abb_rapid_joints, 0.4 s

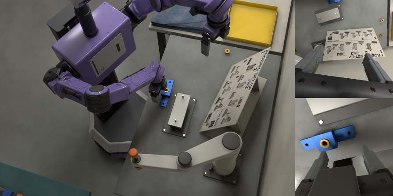R joints 115 -1 63 104 -50 -70 92, 345 80 891, 0 0 -100, 36 -93 0, 80. L joints 144 1 17 27 59 -161 79, 546 215 1339, 0 0 -100, 0 100 0, 94. Torso joints 735. Base. Camera 950 -423 2361, -38 27 -89, 73 68 -10
T_ROB_R: MoveAbsJ [115.1,-1.3,63.2,104.5,-49.8,-70.0,92.2], vmax, fine, tool0;
T_ROB_R: g_MoveTo 79.9;
T_ROB_L: MoveAbsJ [143.9,1.4,16.9,27.4,59.0,-161.0,78.7], vmax, fine, tool0;
T_ROB_L: g_MoveTo 94.0;
Set_torso [734.8];
Set_base [0.0,0.0,0.0];

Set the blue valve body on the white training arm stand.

T_ROB_R: MoveAbsJ [111.4,-8.8,65.6,93.8,-47.5,-74.0,87.2], vmax, fine, tool0;
T_ROB_L: MoveAbsJ [143.7,1.3,17.0,26.8,59.9,-162.0,79.6], vmax, fine, tool0;
Set_base [0.1,0.0,0.0];
